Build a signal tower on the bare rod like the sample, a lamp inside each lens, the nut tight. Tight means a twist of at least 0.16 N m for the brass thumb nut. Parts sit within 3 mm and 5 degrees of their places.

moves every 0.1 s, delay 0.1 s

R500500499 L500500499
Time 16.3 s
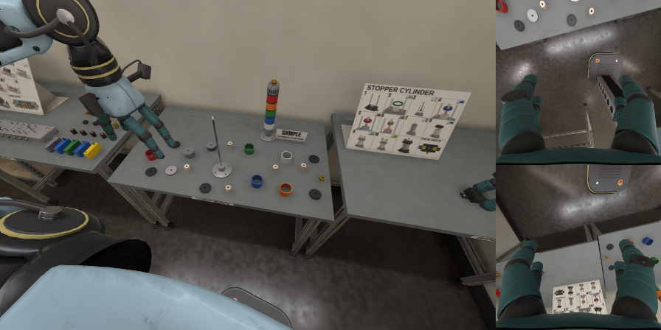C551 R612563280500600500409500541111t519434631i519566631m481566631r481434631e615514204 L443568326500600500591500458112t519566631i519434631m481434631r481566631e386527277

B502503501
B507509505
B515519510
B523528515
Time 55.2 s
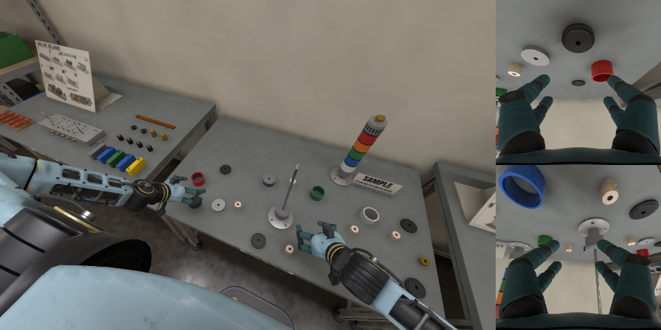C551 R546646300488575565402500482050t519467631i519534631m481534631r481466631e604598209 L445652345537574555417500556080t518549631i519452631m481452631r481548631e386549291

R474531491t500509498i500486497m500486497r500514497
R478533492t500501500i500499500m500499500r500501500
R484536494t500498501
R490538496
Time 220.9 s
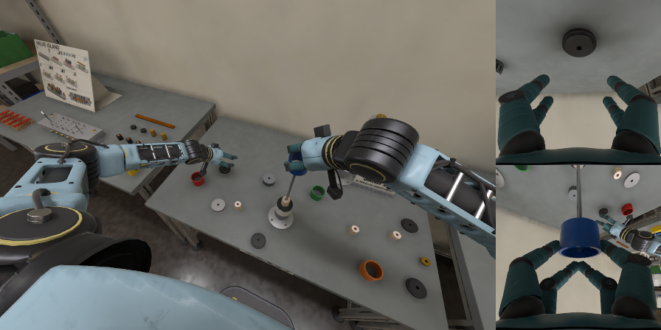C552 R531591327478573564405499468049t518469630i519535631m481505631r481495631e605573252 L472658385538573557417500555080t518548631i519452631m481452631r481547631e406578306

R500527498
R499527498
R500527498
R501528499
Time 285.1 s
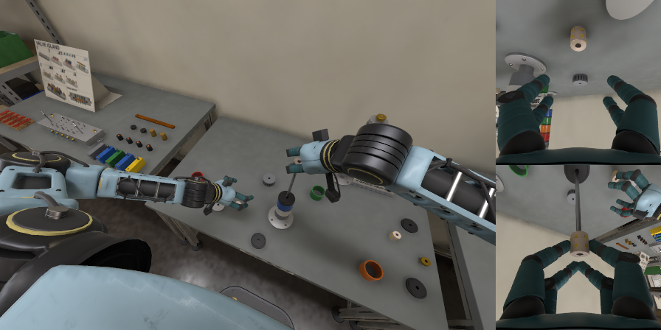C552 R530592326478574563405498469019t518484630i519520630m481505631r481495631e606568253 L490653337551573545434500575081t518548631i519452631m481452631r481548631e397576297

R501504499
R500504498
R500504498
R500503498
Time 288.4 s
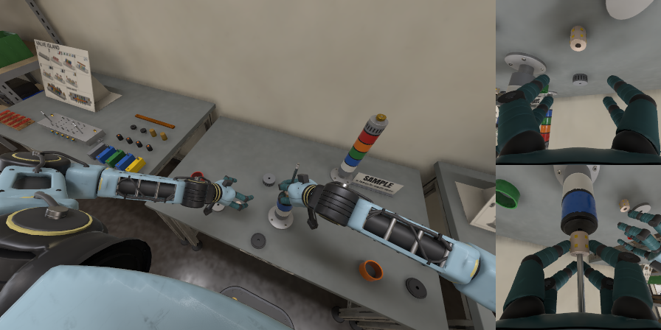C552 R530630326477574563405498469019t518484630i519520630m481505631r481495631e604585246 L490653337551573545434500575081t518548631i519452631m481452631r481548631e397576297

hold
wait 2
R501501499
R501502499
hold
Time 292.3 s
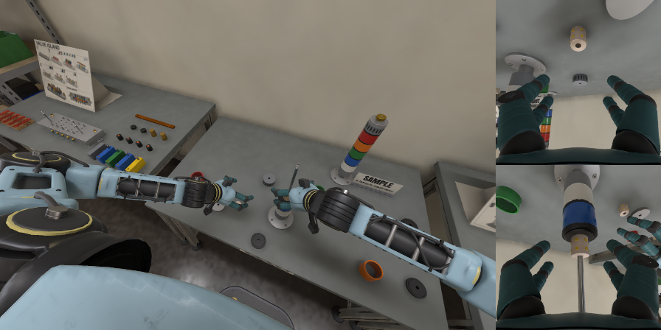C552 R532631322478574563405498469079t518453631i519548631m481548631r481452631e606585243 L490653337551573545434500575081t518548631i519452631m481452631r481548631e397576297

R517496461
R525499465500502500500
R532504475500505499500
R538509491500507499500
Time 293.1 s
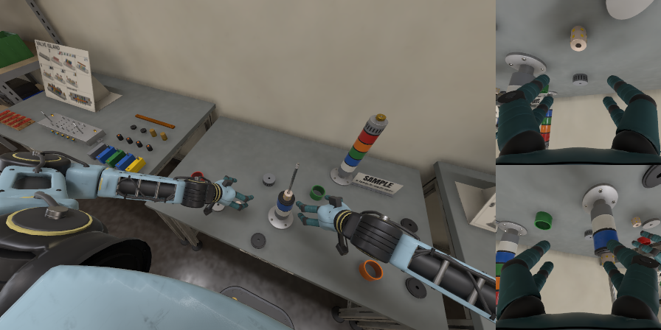C551 R554631316485574565402498479079t518453631i519548631m481548631r481452631e616577227 L492649340552573544435500576081t518548631i519452631m481452631r481548631e397572301

R540517520501508499500
R533519525501508499500
R526520530501508499500
R519521535500508499500
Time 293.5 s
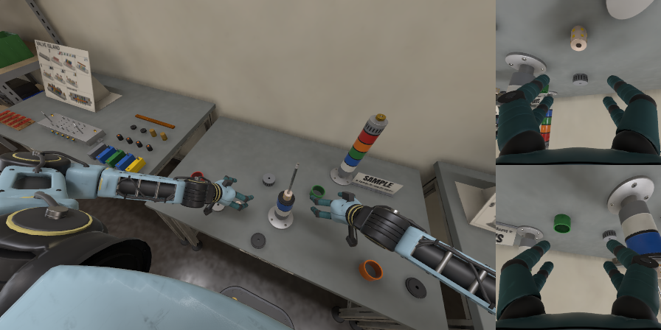C551 R566637325491574567401499488079t518453631i519548631m481548631r481452631e615578228 L491649340552573544435500576081t518548631i519452631m481452631r481548631e397572301

R514521539500508499500
R510522541501508499500
R507523541501508500500
R506524541501508500500
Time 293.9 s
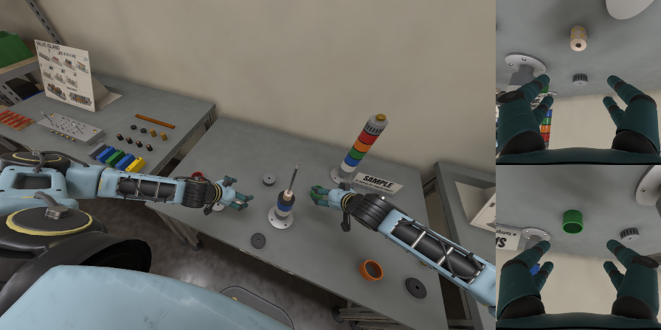C551 R571645338498574567400499497079t518453631i519548631m481548631r481452631e609583238 L491649339552573544435500576081t518548631i519452631m481452631r481548631e397572301

R506525540501508499500e472511534
R506530536501507499500
R505534529501506499500
R503536518
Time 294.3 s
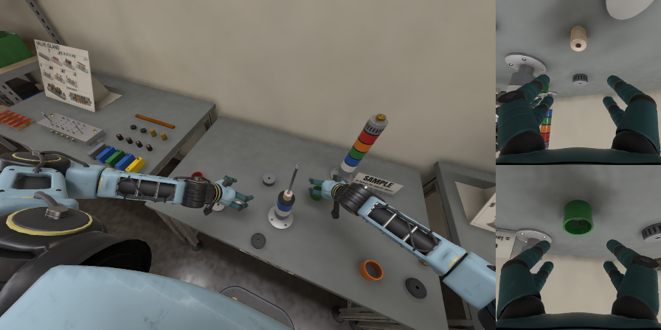C552 R572657348502574568400500503079t518453631i519548631m481548631r481452631e602590244 L490653337551573545434500575081t518548631i519452631m481452631r481548631e396576297

R501533508
R500525502
R500517499500501500500
R499509499
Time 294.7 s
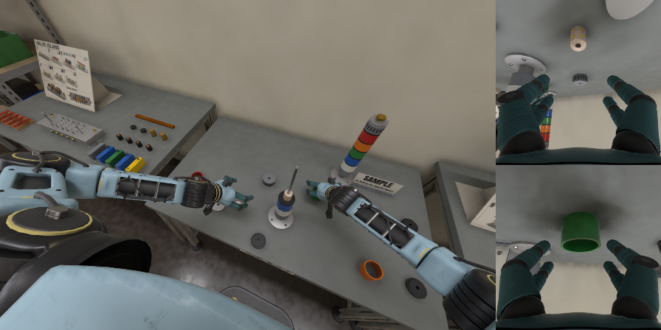C552 R572668351504574568400500506079t518453631i519548631m481548631r481452631e594595249 L490653336551573545434500575081t518548631i519452631m481452631r481548631e396576297

R500504499
hold
hold
hold
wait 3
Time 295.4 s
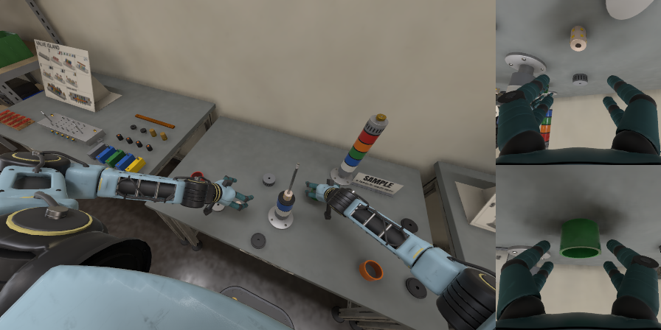C552 R572669351504574568400500506079t518453631i519548631m481548631r481452631e593595249 L490653337551573545434500575081t518548631i519452631m481452631r481548631e396576297

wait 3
R499499500
hold
R498499500
hold
hold
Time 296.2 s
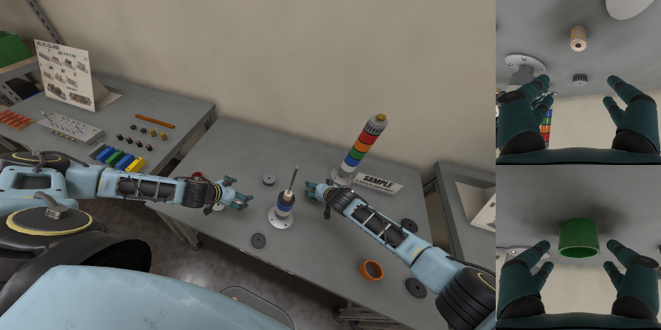C552 R572669352504574568400500506079t518453631i519548631m481548631r481452631e592595249 L490653337551573545434500575081t518548631i519452631m481452631r481548631e397576297

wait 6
Rt501505500i500495500m500495500r500505500
Ri500494500
Rt500505500m500495500r500505500
Rt500505500i500495500m500495500r500505500
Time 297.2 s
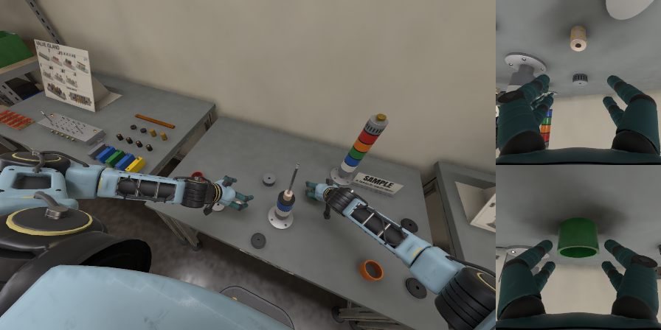C552 R572669352504574568400500506069t519457631i519543631m481544631r481456631e592595249 L490653337551573545434500575081t518548631i519452631m481452631r481548631e397576297

Rt500505500i500494500m500495500r500505500
Rt500505500m500495500r500505500
Rt500505500i500495500m500495500r500505500
Rt500505500i500495500m500495500r500505500
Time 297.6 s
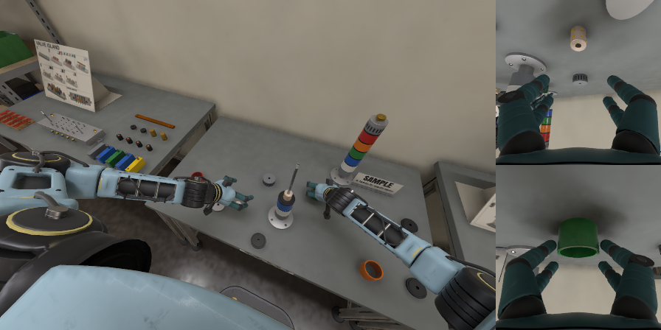C552 R572669352504574568400500506058t519463631i519538631m481539631r481461631e592595249 L490653337551573545434500575081t518548631i519452631m481452631r481548631e396576297

Rt500505500i500495500m500495500r500505500
Rt500505500i500495500m500495500r500505500
Rt500499500i500500501m500495500r500505500
Rt500499500m500495500r500505500
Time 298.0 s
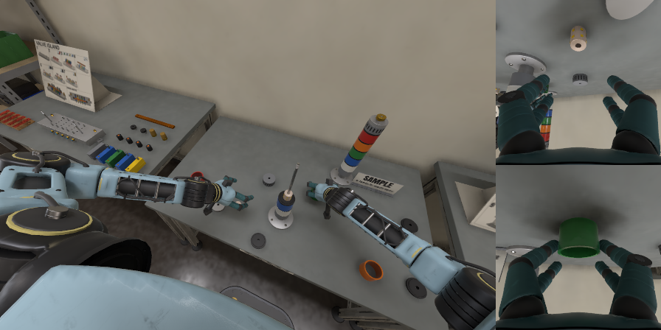C552 R572669352504574568400500506053t519466631i519536631m481533631r481467631e592595249 L490653337551573545434500575081t518548631i519452631m481452631r481548631e397576297

Rm500495500r500505500
Rm500495500r500505500
Ri500500499m500495500r500505500
Rm500495500r500505500
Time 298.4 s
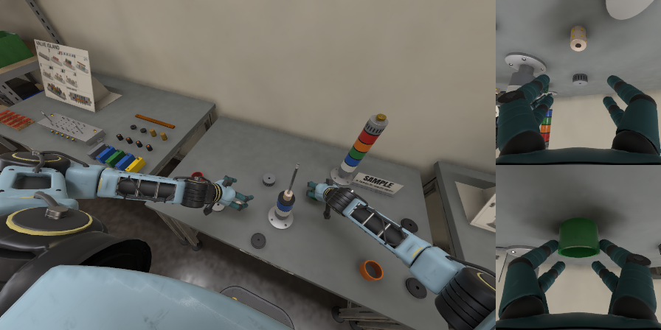C552 R572669352504574568400500506055t519465631i519536632m481528631r481472631e592595249 L490653337551573545434500575081t518548631i519452631m481452631r481548631e397576297

Rm500495500r500505500
Rm500495500r500505500
Rm500495500r500505500
Rm500495500r500505500
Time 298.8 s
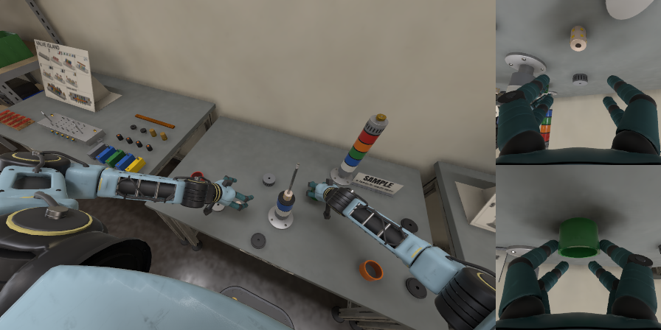C552 R572669352504574568400500506055t519465631i519537631m481522631r481478631e592595249 L490653337551573545434500575081t518548631i519452631m481452631r481548631e397576297

Rm500495500r500505500
Rm500495500r500505500
Rm500495500r500505500
Rm500495500r500505500
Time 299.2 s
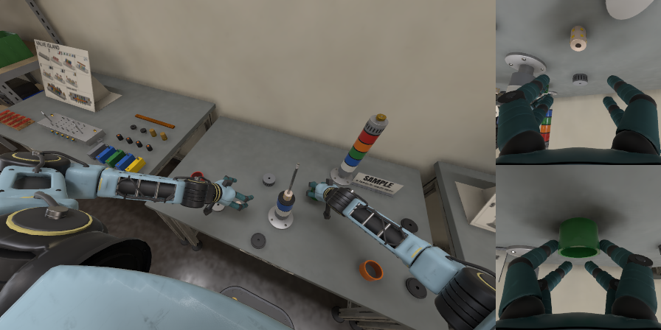C552 R572669352504574568400500506055t519465631i519537631m481516631r481484631e592595249 L490653337551573545434500575081t518548631i519452631m481452631r481548631e396576297

Rm500495500r500505500
Rm500495500r500505500
Rm500495500r500505500
Rm500495500r500505500
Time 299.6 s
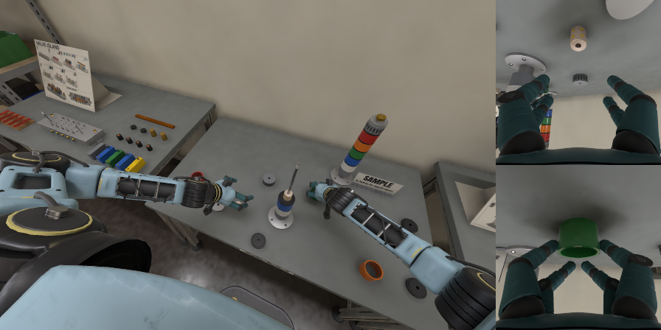C552 R572669352504574568400500506055t519465631i519537631m481511631r481489631e592595249 L490653337551573545434500575081t518548631i519452631m481452631r481548631e396576297

Rm500495500r500505500
Ri500499500m500499499r500501499
Rt500507499i500490499m500492496r500508496
Rt500512497i500482497m500486492r500515492
Rt500515497i500478496m500482491r500518491
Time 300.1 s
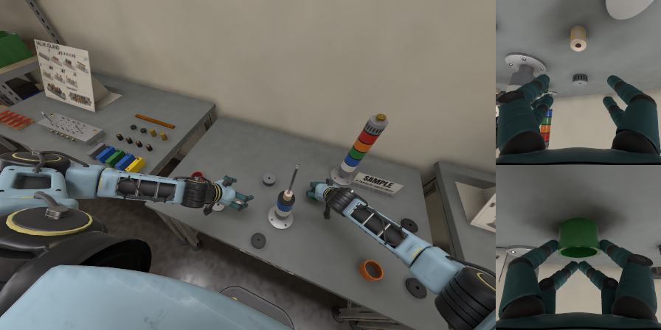C552 R572669352504574568400500506053t519466631i519535631m481507631r481493631e592595249 L490653337551573545434500575081t518548631i519452631m481452631r481548631e396576297

Rm500483491r500517491
Ri500478495m500482491r500517491
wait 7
R500496499
R500492498
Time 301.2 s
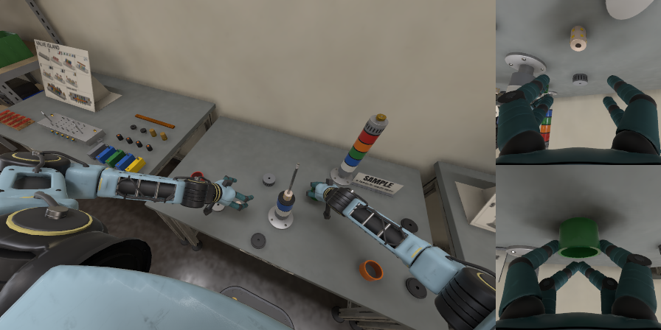C552 R572669352504574568400500506050t519468630i519534631m481505630r481495630e592595249 L490653337551573545434500575081t518548631i519452631m481452631r481548631e396576297

R500484498
R500476499
R499466498500499500500
R498458497500497500500
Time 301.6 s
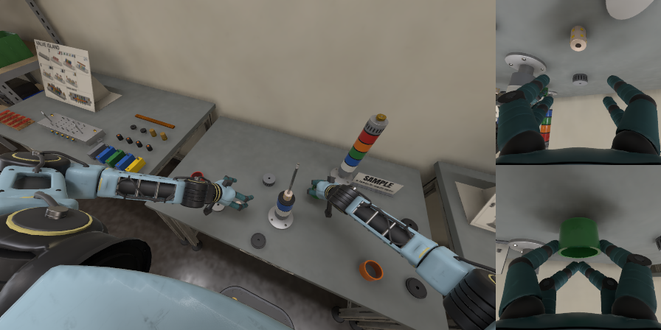C552 R572663352504574568400500506050t519468630i519534631m481505630r481495630e596593249 L490653336551573545434500575081t518548631i519452631m481452631r481548631e396576297

R495454495500495500500
R494452493500494500500
R492452492500494500500
R490452492500494500500
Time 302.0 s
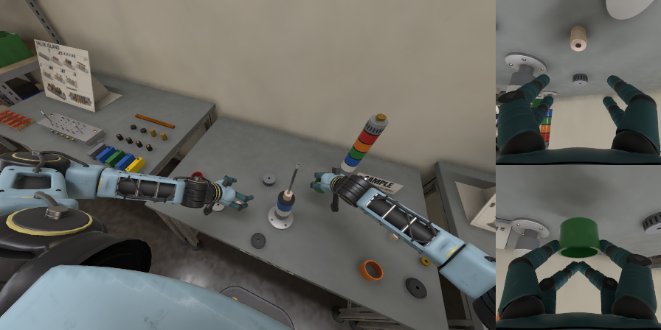C552 R570647350500574568400500501050t519468630i519534631m481505630r481495630e603587246 L490653336551573545434500575081t518548631i519452631m481452631r481548631e396576297

R489452491500493500500
R488452491500493500500
R488453490500493501500e513477497
R489453490500493501500
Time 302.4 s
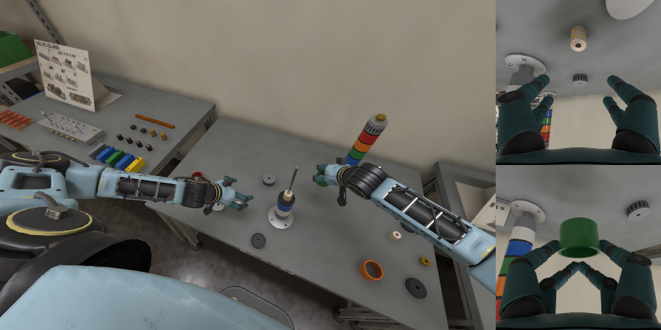C552 R566632347495573568400500493050t519468630i519534631m481505630r481495630e608580245 L490653337551573545434500575081t518548631i519452631m481452631r481548631e396576297

R491453490500494500500
R491452490500493500500
R491452491499493500500
R489453491499493501500
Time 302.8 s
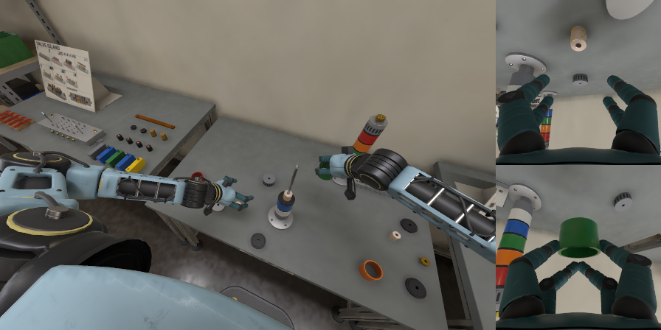C552 R563617344491574567401500486050t519468630i519534631m481505630r481495630e611574244 L490653337551573545434500575081t518548631i519452631m481452631r481548631e397576297

R488453491499494501500
R488453491500494500500
R489452491500493500500
R490452491500493500500
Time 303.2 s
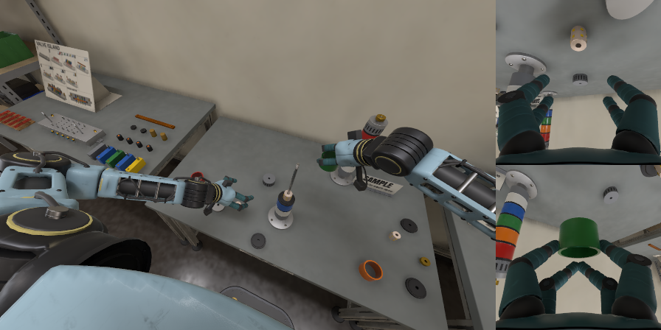C552 R559601341486574566402500479050t519468630i519534631m481505630r481495630e613567244 L490653337551573545434500575081t518548631i519452631m481452631r481548631e397576297

R489453491500493501500
R487455491500494500500
R481460488500494500500
R473468484500494500500
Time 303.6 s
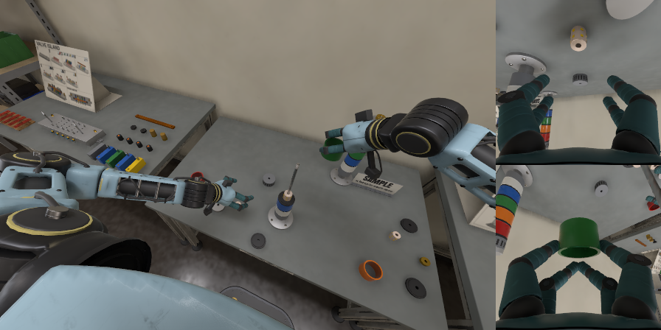C552 R555588339481574565404499473050t519468630i519534631m481505630r481495630e613563245 L490653337551573545434500575081t518548631i519452631m481452631r481548631e397576297

R465478480e495488510
R460488478
R458494478
R457498478
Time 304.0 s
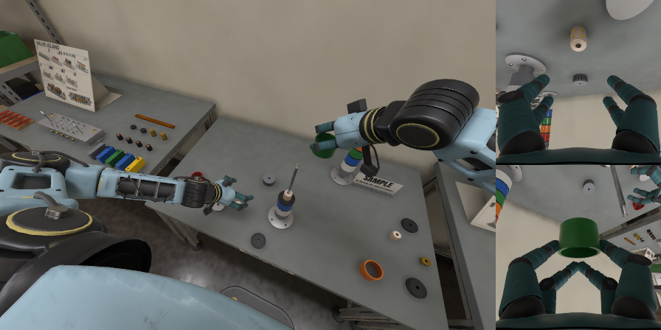C552 R542580332479574564405499469050t519468630i519534631m481505630r481495630e611558249 L490653337551573545434500575081t518548631i519452631m481452631r481548631e396576297

R463502481
R470507484
R481509489
R491510493
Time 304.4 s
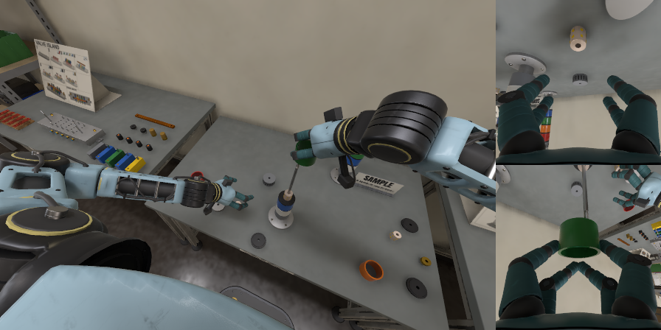C551 R533577329479574564405499470050t519468630i519534631m481505630r481495630e608554255 L492648339552573544435500576081t518548631i519452631m481452631r481548631e397572301

R497507496
hold
hold
hold
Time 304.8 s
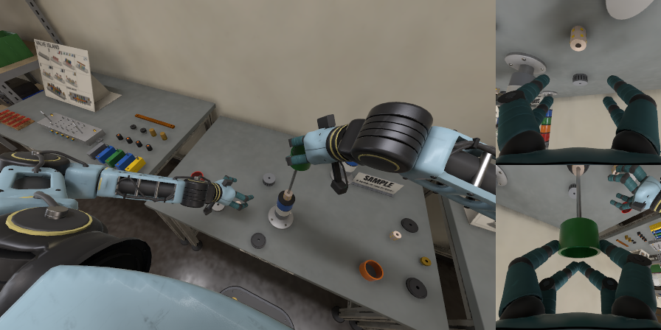C551 R532579328479574564405499470050t519468630i519534631m481505630r481495630e607555255 L491648339552573544435500576081t518548631i519452631m481452631r481548631e397572301

R501501499
R501503498
R501508498
R500513498
R500519499
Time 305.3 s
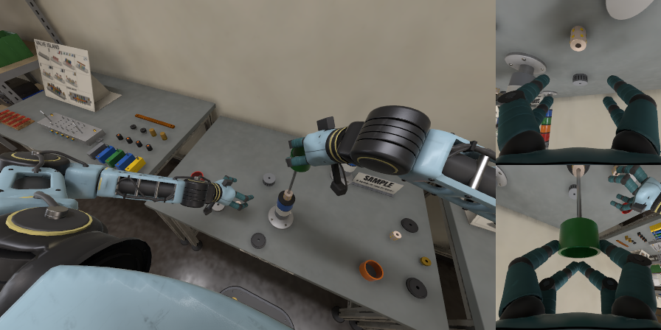C551 R532582328479574564405499470050t519468630i519534631m481505630r481495630e608556255 L492648339552573544435500576081t518548631i519452631m481452631r481548631e397572301

R500523499
R500525498
R500526498
R500527498
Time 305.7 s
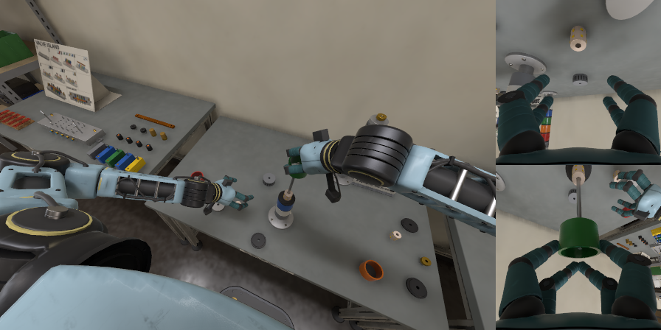C551 R532589328479574564405499470050t519468630i519534631m481505630r481495630e608559254 L491648339552573544435500576081t518548631i519452631m481452631r481548631e397572301

R500527499
R500527499
R501527499
R501527498
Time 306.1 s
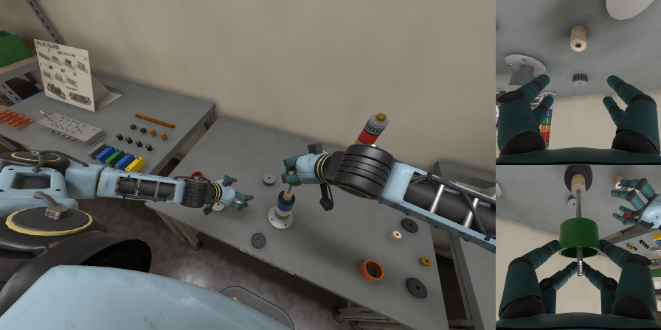C551 R531599329479574564405499470050t519468630i519534631m481505630r481495630e607564253 L491648339552573544435500576081t518548631i519452631m481452631r481548631e397572301

R501527498
R500527498
R500527498
R501527498
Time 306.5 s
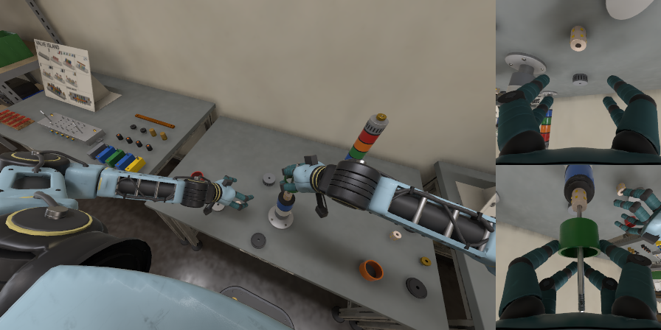C551 R532608329479574564405499470050t519468630i519534631m481505630r481495630e607569252 L491648339552573544435500576081t518548631i519452631m481452631r481548631e397572301

R502527499e499508497
R502527499e498508497
R501526498
R500523498
